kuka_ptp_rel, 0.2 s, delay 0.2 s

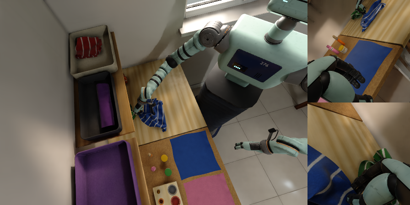R joints 14 35 -3 84 41 -68 42, 504 -426 13, 0 0 -100, 96 -28 0, 7, tips 13 28 104, 18 46 106, 4 48 105. L joints 23 70 -36 130 80 -61 18, 357 200 142, 0 0 -100, -58 82 0, 24, tips 12 -21 105, 18 -58 106, 3 -58 106. Torso joints 299. Base. Camera 669 -94 955, -28 -29 -92, -59 80 -7

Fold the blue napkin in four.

R: GRIP(0.0)
R: SET_thumb({thumb_x 0.1, thumb_y 1.9, thumb_z 0.1})
R: SET_index({index_x 0.0, index_y -1.4, index_z -0.8})
R: SET_middle({middle_x 0.0, middle_y -3.1, middle_z 0.1})
